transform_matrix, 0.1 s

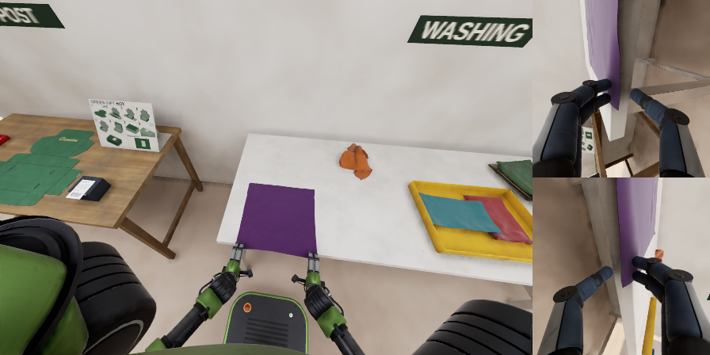R 350 -159 -10, 92 -3 -39, 39 -1 92, 27, tips 0 -21 145, 12 23 147, -12 23 147. L 347 166 -9, 92 -2 -39, -39 1 -92, 26, tips 0 21 146, 12 -22 147, -12 -22 147. Base. Head 8 52. Camera 104 11 861, 61 9 -79, 14 -99 0
right matrix: 0.031 0.389 0.921 0.350 1.000 -0.013 -0.028 -0.159 0.001 0.921 -0.389 -0.010; gripper: 0.027; thumb: 0.000 -0.021 0.145; index: 0.012 0.023 0.147; middle: -0.012 0.023 0.147
left matrix: -0.023 -0.385 0.923 0.347 -1.000 0.011 -0.021 0.166 -0.002 -0.923 -0.385 -0.009; gripper: 0.026; thumb: 0.000 0.021 0.146; index: 0.012 -0.022 0.147; middle: -0.012 -0.022 0.147
base: 0.000 0.000 0.000
head: 0.140 0.907

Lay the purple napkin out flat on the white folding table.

right matrix: 0.031 0.445 0.895 0.351 1.000 -0.013 -0.028 -0.158 -0.001 0.895 -0.445 -0.001; gripper: 0.012; thumb: 0.000 -0.017 0.145; index: 0.012 0.011 0.147; middle: -0.012 0.011 0.147
left matrix: -0.023 -0.441 0.897 0.348 -1.000 0.011 -0.021 0.167 -0.001 -0.897 -0.441 0.001; gripper: 0.020; thumb: 0.000 0.014 0.143; index: 0.012 -0.016 0.145; middle: -0.012 -0.016 0.145
